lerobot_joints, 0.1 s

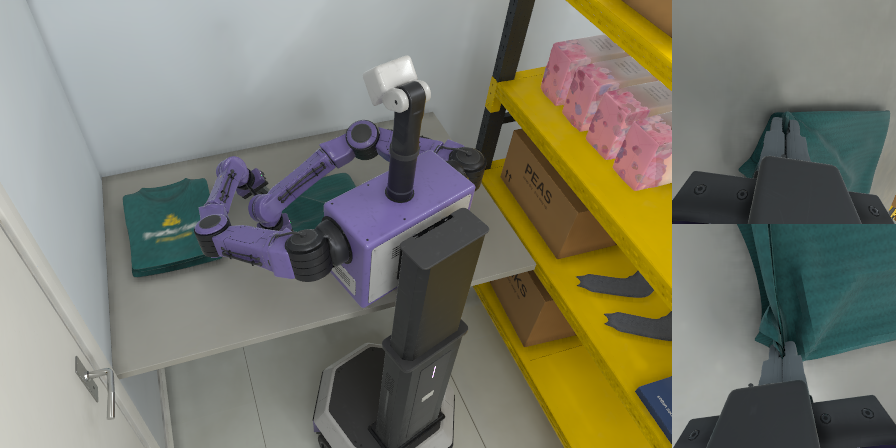R joints 91 -23 64 67 -53 -95 134, 388 146 35, 6 -24 -97, -31 -93 21, 5. L joints 71 31 92 69 -58 -65 31, 607 77 37, 8 -54 -84, -27 -82 50, 6. Torso joints 759. Base. Camera -651 680 1423, 54 -38 -75, -58 -81 0
{"right_j1.pos": 91.5, "right_j2.pos": -22.7, "right_j3.pos": 63.5, "right_j4.pos": 66.8, "right_j5.pos": -53.1, "right_j6.pos": -95.1, "right_j7.pos": 134.2, "right_grip.pos": 5, "left_j1.pos": 71.3, "left_j2.pos": 31.1, "left_j3.pos": 92.3, "left_j4.pos": 69.1, "left_j5.pos": -58.1, "left_j6.pos": -64.7, "left_j7.pos": 30.7, "left_grip.pos": 7, "t1.pos": 759.0, "forward.pos": 0.0, "left.pos": 0.0, "turn_left.pos": 0.0}

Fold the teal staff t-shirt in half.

{"right_j1.pos": 91.7, "right_j2.pos": -22.3, "right_j3.pos": 63.5, "right_j4.pos": 67.6, "right_j5.pos": -53.2, "right_j6.pos": -94.9, "right_j7.pos": 134.4, "right_grip.pos": 13, "left_j1.pos": 71.4, "left_j2.pos": 31.0, "left_j3.pos": 92.3, "left_j4.pos": 69.0, "left_j5.pos": -58.2, "left_j6.pos": -64.7, "left_j7.pos": 31.0, "left_grip.pos": 13, "t1.pos": 759.0, "forward.pos": 0.0, "left.pos": 0.0, "turn_left.pos": 0.0}
